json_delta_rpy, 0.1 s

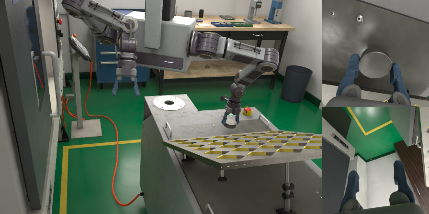R 329 -34 1243, 45 13 -88, -31 95 -2, 72. L -125 383 947, 1 -1 -100, -46 89 -1, 63. Base. Camera 1287 310 1738, -86 -19 -47, -24 97 6

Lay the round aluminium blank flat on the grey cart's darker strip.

{"left": {"position": {"x": -0.8, "y": 0.1, "z": -6.2}, "grip": 0.74}}
